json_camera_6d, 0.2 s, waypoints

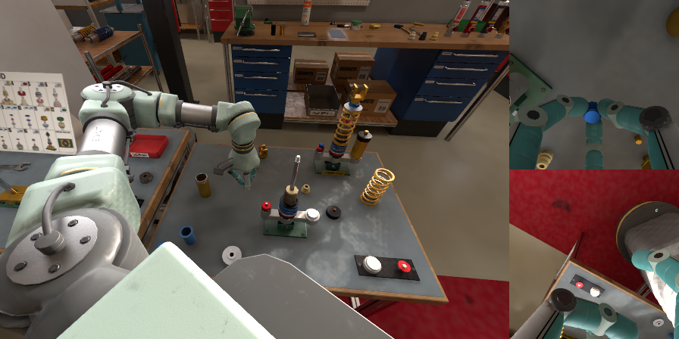R 492 213 126, 0 70 72, -100 -3 3, 71, tips 0 29 102, 44 25 147, -44 26 146. L -31 41 690, 0 69 73, -95 -22 21, 12, tips 0 12 146, 14 -8 146, -13 -7 146. Base. Head 38 46. Camera 1369, 0 -69 -72
{"right": {"position": [0.492, 0.213, 0.126], "rotation": [-0.043, 0.718, -0.695, -0.999, -0.028, 0.033], "gripper": 0.071, "thumb": [0.000, 0.029, 0.102], "index": [0.044, 0.025, 0.147], "middle": [-0.044, 0.026, 0.146]}, "left": {"position": [-0.031, 0.041, 0.690], "rotation": [-0.307, 0.691, -0.655, -0.952, -0.220, 0.214], "gripper": 0.012, "thumb": [0.000, 0.012, 0.146], "index": [0.014, -0.008, 0.146], "middle": [-0.013, -0.007, 0.146]}, "base": [0.000, 0.000, 0.000], "head": [0.656, 0.802]}

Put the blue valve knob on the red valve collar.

{"right": {"position": [0.492, 0.213, 0.126], "rotation": [-0.043, 0.718, -0.695, -0.999, -0.028, 0.033], "gripper": 0.071, "thumb": [0.000, 0.029, 0.103], "index": [0.045, 0.026, 0.146], "middle": [-0.045, 0.026, 0.146]}, "left": {"position": [0.006, 0.061, 0.639], "rotation": [-0.328, 0.680, -0.655, -0.945, -0.234, 0.230], "gripper": 0.000, "thumb": [0.000, 0.003, 0.141], "index": [0.001, 0.000, 0.139], "middle": [-0.001, 0.000, 0.138]}, "base": [0.000, 0.000, 0.000], "head": [0.655, 0.802]}
